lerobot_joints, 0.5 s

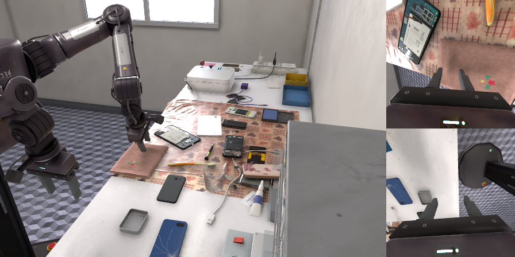R joints 105 46 -93 131 -79 14 87, 351 -97 160, 0 17 -98, -100 0 0, 64. L joints 119 47 -142 122 -74 -6 -21, 375 332 43, 0 36 -93, 2 -93 -36, 40. Torso joints 643. Camera 831 -590 670, -24 84 -49, 96 27 -1
{"right_j1.pos": 104.8, "right_j2.pos": 46.1, "right_j3.pos": -92.7, "right_j4.pos": 131.3, "right_j5.pos": -78.9, "right_j6.pos": 13.6, "right_j7.pos": 87.2, "right_grip.pos": 58, "left_j1.pos": 119.4, "left_j2.pos": 47.2, "left_j3.pos": -142.2, "left_j4.pos": 122.1, "left_j5.pos": -74.4, "left_j6.pos": -6.4, "left_j7.pos": -21.5, "left_grip.pos": 37, "t1.pos": 643.1}

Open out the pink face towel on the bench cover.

{"right_j1.pos": 107.3, "right_j2.pos": 36.8, "right_j3.pos": -97.9, "right_j4.pos": 129.5, "right_j5.pos": -73.3, "right_j6.pos": 11.6, "right_j7.pos": 94.4, "right_grip.pos": 58, "left_j1.pos": 123.3, "left_j2.pos": 53.4, "left_j3.pos": -141.2, "left_j4.pos": 123.3, "left_j5.pos": -76.4, "left_j6.pos": -1.3, "left_j7.pos": -14.5, "left_grip.pos": 59, "t1.pos": 643.9}
